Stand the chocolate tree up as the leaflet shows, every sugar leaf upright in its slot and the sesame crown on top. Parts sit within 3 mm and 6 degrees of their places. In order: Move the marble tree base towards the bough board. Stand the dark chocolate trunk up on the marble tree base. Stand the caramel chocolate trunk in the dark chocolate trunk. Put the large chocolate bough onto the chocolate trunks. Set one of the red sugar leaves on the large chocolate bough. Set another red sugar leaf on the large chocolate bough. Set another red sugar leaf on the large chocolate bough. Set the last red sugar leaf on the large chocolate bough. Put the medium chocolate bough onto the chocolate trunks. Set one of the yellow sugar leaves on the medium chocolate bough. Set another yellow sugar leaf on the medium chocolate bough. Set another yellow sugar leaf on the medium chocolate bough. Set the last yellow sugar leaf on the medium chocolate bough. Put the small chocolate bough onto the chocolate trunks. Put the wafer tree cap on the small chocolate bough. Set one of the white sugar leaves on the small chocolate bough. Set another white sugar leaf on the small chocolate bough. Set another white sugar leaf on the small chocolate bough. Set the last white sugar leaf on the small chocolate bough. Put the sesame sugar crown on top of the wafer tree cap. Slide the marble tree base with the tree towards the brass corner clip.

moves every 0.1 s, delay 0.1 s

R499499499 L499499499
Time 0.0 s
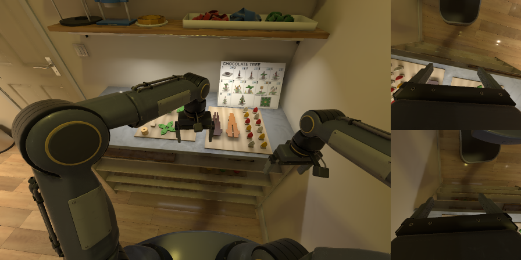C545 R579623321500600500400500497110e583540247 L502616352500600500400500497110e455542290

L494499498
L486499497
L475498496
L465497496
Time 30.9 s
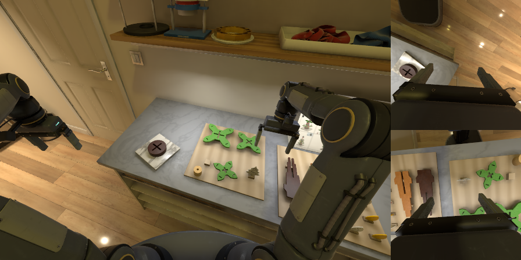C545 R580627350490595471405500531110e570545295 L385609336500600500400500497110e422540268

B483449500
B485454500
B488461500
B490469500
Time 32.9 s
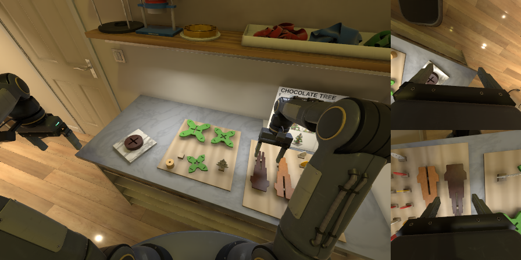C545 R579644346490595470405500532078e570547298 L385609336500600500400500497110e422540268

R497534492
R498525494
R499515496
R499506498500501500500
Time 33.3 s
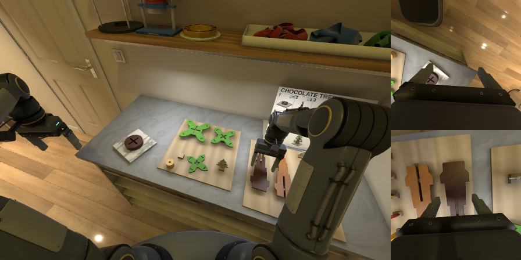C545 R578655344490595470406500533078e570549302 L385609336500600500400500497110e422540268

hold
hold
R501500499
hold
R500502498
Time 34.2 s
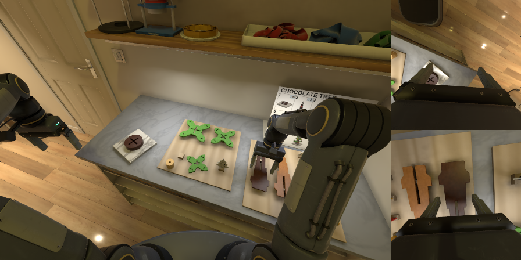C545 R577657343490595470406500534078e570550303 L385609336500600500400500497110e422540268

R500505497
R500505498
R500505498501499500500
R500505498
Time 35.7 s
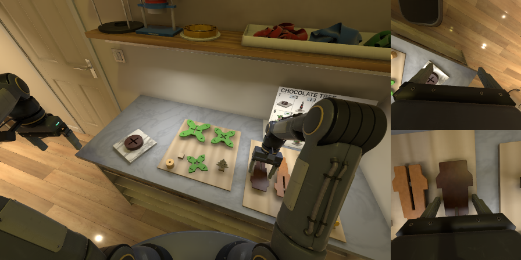C545 R577663341490595470406500533078e570551305 L385609336500600500400500497110e422540268

hold
R500500499500500500495
hold
R500499499500500500495
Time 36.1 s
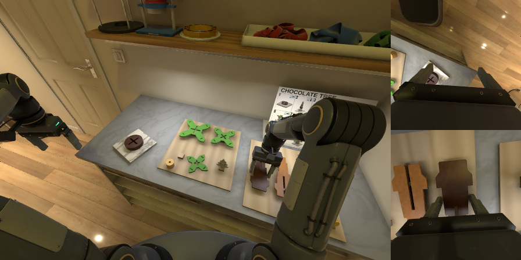C545 R577664341490595470406500533068e570551305 L385609336500600500400500497110e422540268

hold
R500499499501500500495
hold
R501500499500500500495
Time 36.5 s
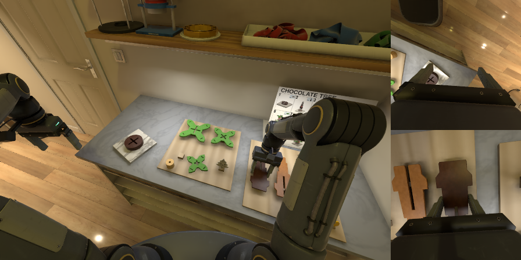C545 R577663341490595471406500533058e570551305 L385609336500600500400500497110e422540268

hold
R500500499500500500495
hold
R500500499500500500495
R500500499500500500504
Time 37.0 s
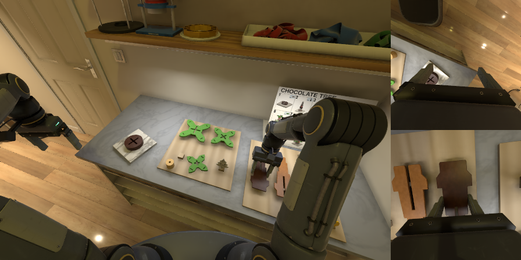C545 R577663341490595471406500533054e570551305 L385609336500600500400500497110e422540268

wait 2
R500494499
R500486499
R501476498
R500469498
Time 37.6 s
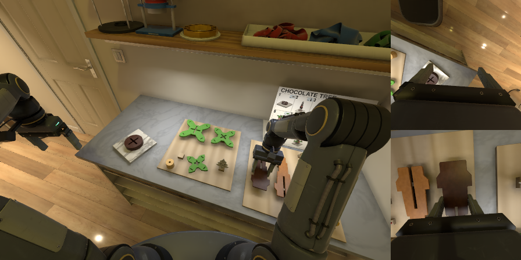C545 R577658341490595471406500533054e571549301 L385609336500600500400500497110e422540268

R498471500504501498500
R495477502508502495500
R493481503511502494500
R492481504512502493500
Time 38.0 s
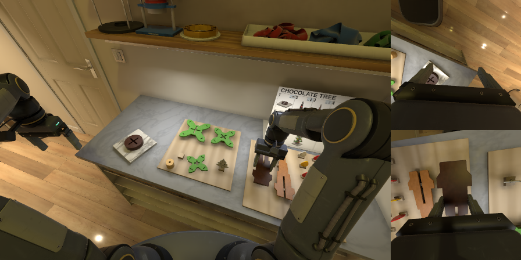C545 R575648342495598481406502535054e570543291 L385609336500600500400500497110e422540268

R493481504512503493500
R492481504512503493500
R492482504512502493500
R492482504512502493500
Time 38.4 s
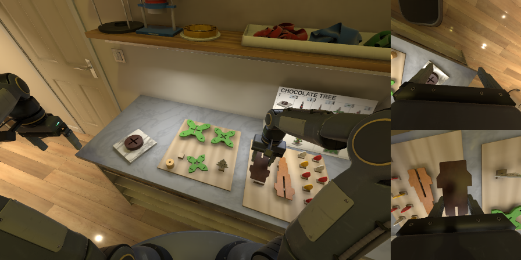C545 R572640344505600499408505539054e570538279 L385609336500600500400500497110e422540268

R492482504513502493500
R493482504513502493500
R493482504512503493500
R493481504512503493500
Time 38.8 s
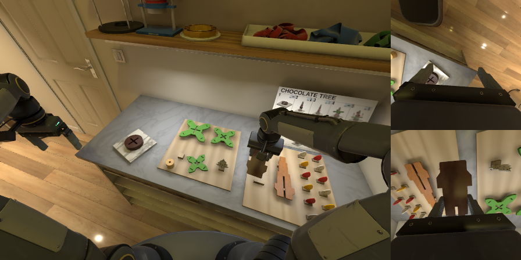C545 R569634346514598515410507543054e572537271 L385609336500600500400500497110e422540268

R493482504512502493500
R492482504512502494500
R489485504512502493500
R486489504512503493500
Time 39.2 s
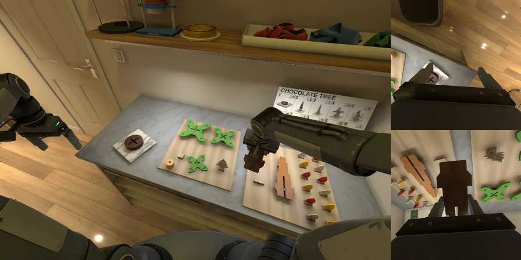C545 R564626348526591533412507548054e575537264 L385609336500600500400500497110e422540268

R485490505512503493500
R485490505512502493500
R485491504512502493500
R485491504512503493500
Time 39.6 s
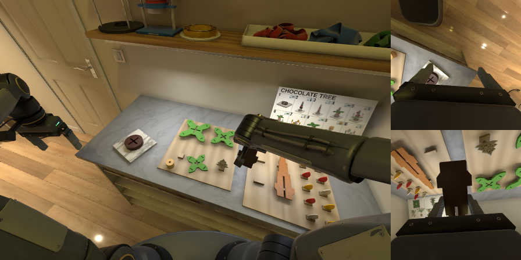C545 R558622351536580547415508552054e572536265 L385609336500600500400500497110e422540268

R485491504512503494500
R484491505512502493500
R484490504512502493500e475497506
R484490503512502493500
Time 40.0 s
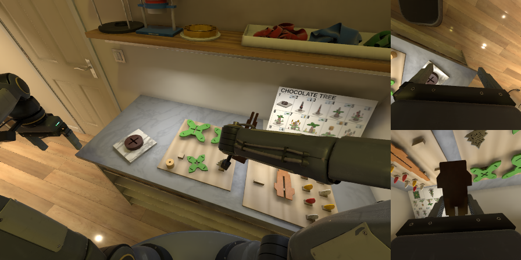C545 R551618353546567558418507557054e564535267 L385609336500600500400500497110e422540268

R483489503513502493500
R484490503513503493500
R484490503512503493500
R484490503512502493500
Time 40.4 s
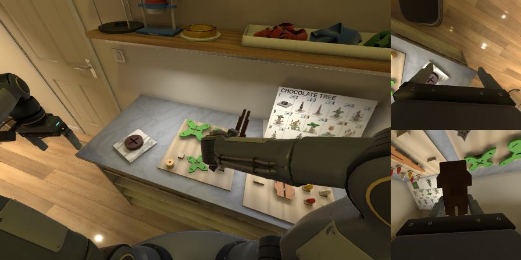C545 R544614355554550567421504561054e552534270 L385609336500600500400500497110e422540268

R484489503512502493500
R485489502512502493500
R489492501509502495500
R494495501506501497500
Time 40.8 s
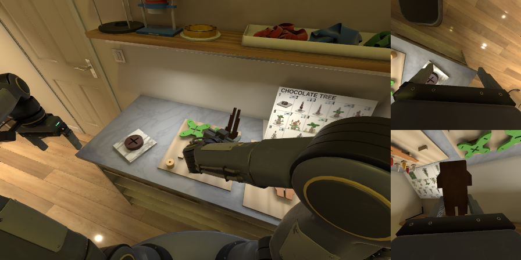C545 R537610356560534573423501563054e540536272 L385609336500600500400500497110e423540268

hold
R501499499
hold
hold
R501499499
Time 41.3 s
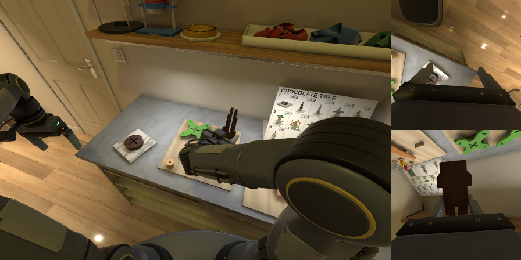C545 R537609356560531573423501564054e539536272 L385609336500600500400500497110e422540268

hold
R502499499
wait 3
B501502500
B502507500
B505516500
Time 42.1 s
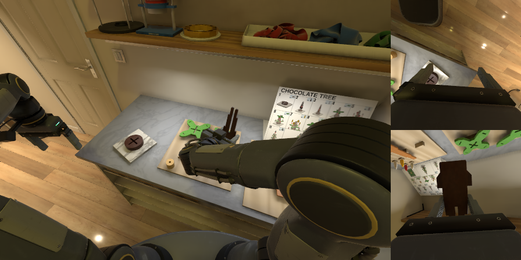C545 R537609356560532573423501564054e538536272 L385609336500600500400500497110e421540269

B508524500
B510532500
B512540500
R499499499 B514546500
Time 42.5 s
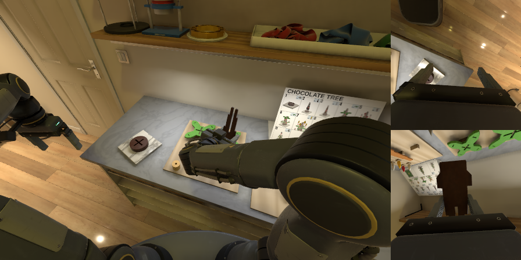C545 R537609356560532573423501563054e536536272 L385609336500600500400500497110e420540269

B517553500
B519558500
B520563500
B520565501
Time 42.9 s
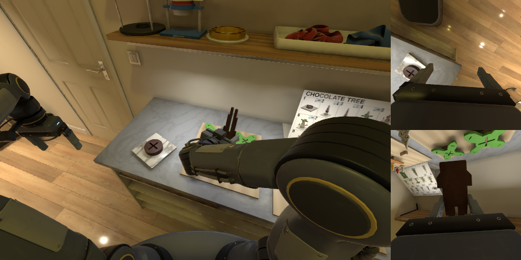C545 R537609356560532573423501564054e538536272 L385609336500600500400500497110e422540269

B521568501
B522568500
B521568500
B521566500
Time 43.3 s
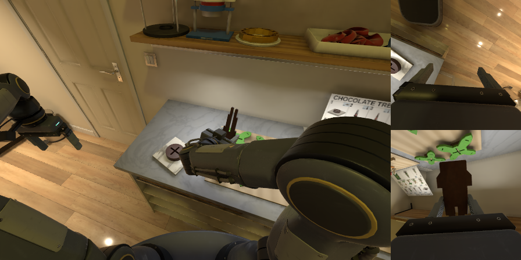C545 R537609356561531573423501564054e536536273 L385610336500600500400500497110e419540269

B521566500
B520563500
B518559500
B516552501
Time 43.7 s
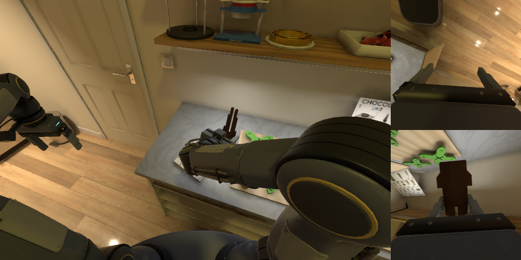C545 R537609356561531573423501564054e536536272 L385609336500600500400500497110e420540269

B514546501
B513540500
B510532500
B508524500
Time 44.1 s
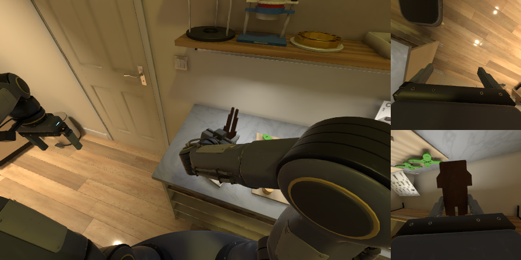C545 R537609356561531573423501564054e538536272 L385609336500600500400500497110e422540268

B505516500
hold
hold
hold
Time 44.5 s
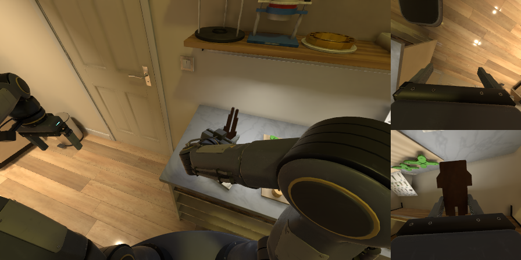C545 R537609356561531573423501564054e540536271 L385609336500600500400500497110e423540268

hold
hold
R501505499
R503511498
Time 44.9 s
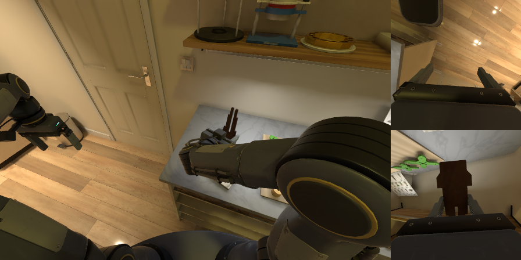C545 R537610356561531573423501564054e538536272 L385609336500600500400500497110e423540268

R503519498 L502498499
R502524499
R502527499
R502527499500500500500
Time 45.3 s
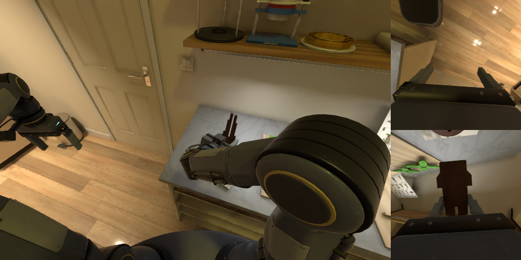C545 R538618356561531573423501564054e531539276 L385609336500600500400500497110e423540268

R502528498
R502527498
R502520499500500500500
R501512499
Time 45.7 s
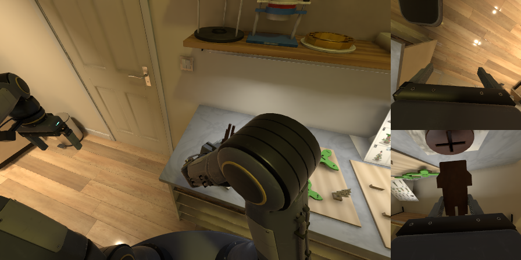C545 R538630356561531573423501564054e522543282 L385609336500600500400500497110e423540268

R501505499
hold
hold
hold
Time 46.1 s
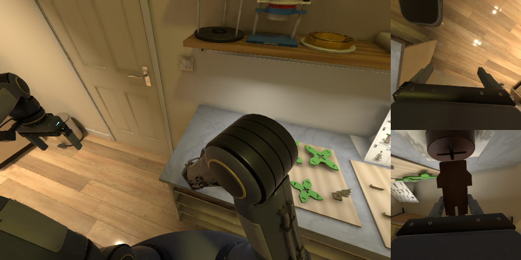C545 R538632356561531573423501564054e521544283 L385609336500600500400500497110e423540268

R500500499
R500501499
R501503499
R502505499
R502505499
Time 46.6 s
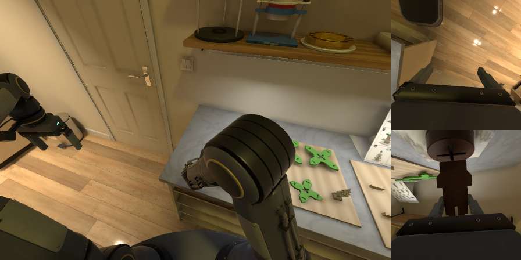C545 R538633356561531573423501564054e520545283 L385609336500600500400500497110e423540268

R501504499
R501503499
R501502499
hold
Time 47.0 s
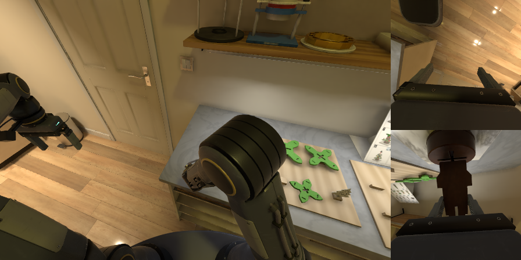C545 R538635356561531573423501564054e518546284 L385609336500600500400500497110e423540268

R501500499500500499500
hold
R501499499500500500500
hold
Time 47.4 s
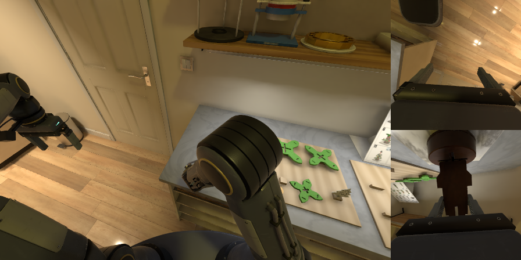C545 R538635356561530573423502564054e518546284 L385609336500600500400500497110e423540268

R501500499
R501501499
R501502499
R501502498
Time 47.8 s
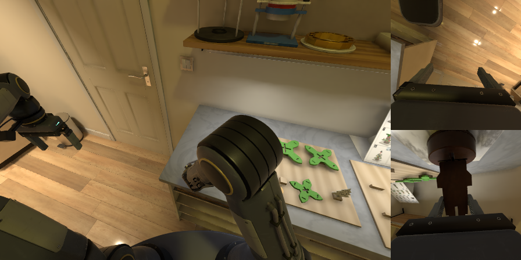C545 R538636356561531573423502564054e518546285 L385609336500600500400500497110e423540268

R501502498
R501503499
R501503499
R501502499
